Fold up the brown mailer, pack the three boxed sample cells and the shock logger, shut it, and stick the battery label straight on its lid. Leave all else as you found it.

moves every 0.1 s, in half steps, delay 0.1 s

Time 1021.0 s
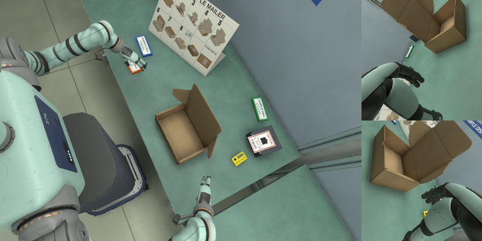C570 R545707248516598509529486595081t513490603i518589604m503590605e475689184 L475708385516598508406512532060t513497604i517424605m504425605e383692370

R498502481
hold
hold
R499496503
hold
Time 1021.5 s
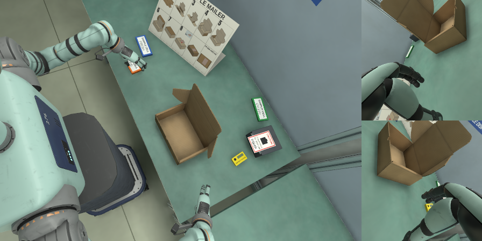C570 R545708244515599508531488594081t513490603i518589604m503590605e474690184 L475708385516598508406512532060t513497604i517424605m504425605e383692370

L501502522498492501500t500505500i500495500m500495500
L507510561495478504500t500507500i500493500m500493500
L513516589494468507500
L513518598494464507500e534498515
L513518598496462506500e536498512
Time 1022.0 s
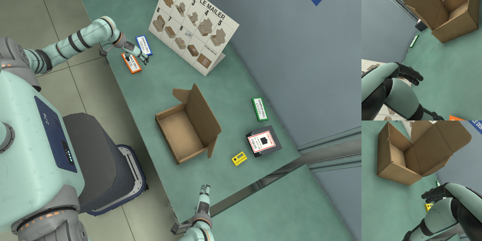C570 R545708244515599508531488594081t513490603i518589604m503590605e474690184 L477711396512599506402510518072t513503604i517418605m504419605e386691373

L512518596496462506500e539494517
L512516596496464506500e543488520
L510518597496464506500e546486522
L511518599496462506500
L513518598496462506500
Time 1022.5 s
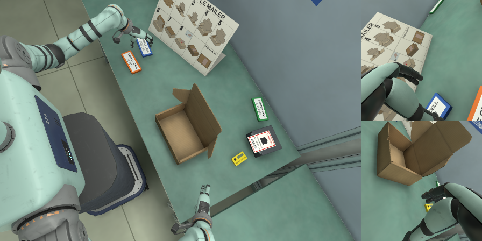C570 R545708244515599508531488594081t513490603i518589604m503590605e474690184 L480717426503600502402503480074t513504604i517418605m504418605e400688380

L508510574498472505500
L503502534501486502500
hold
hold
hold
